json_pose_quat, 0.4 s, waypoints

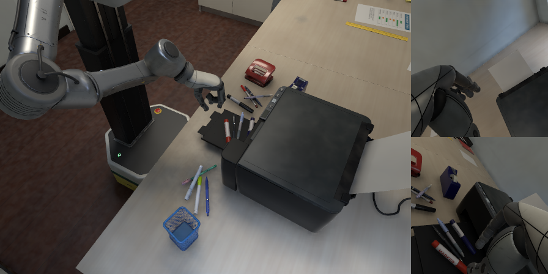R 497 -172 177, 21 -5 -98, 81 57 15, 14, tips 15 29 134, 16 72 136, 7 47 80, -10 43 71. L 674 -23 564, 0 0 -100, -100 0 0, 104, tips 9 10 133, 25 -112 135, 6 -113 135, -11 -113 131. Camera 777 -737 829, -29 54 -79, 88 48 0
{"right": {"position": [0.497, -0.172, 0.177], "rotation": [0.106, 0.461, 0.880, 0.027], "gripper": 0.014, "thumb": [0.015, 0.029, 0.134], "index": [0.016, 0.072, 0.136], "middle": [0.007, 0.047, 0.080], "ring": [-0.010, 0.043, 0.071]}, "left": {"position": [0.674, -0.023, 0.564], "rotation": [0.000, -0.707, 0.707, 0.001], "gripper": 0.104, "thumb": [0.009, 0.010, 0.133], "index": [0.025, -0.112, 0.135], "middle": [0.006, -0.113, 0.135], "ring": [-0.011, -0.113, 0.131]}}

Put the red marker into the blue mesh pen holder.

{"right": {"position": [0.522, -0.125, 0.086], "rotation": [0.114, 0.484, 0.866, -0.063], "gripper": 0.015, "thumb": [0.015, 0.028, 0.134], "ring": [-0.011, 0.043, 0.071]}}
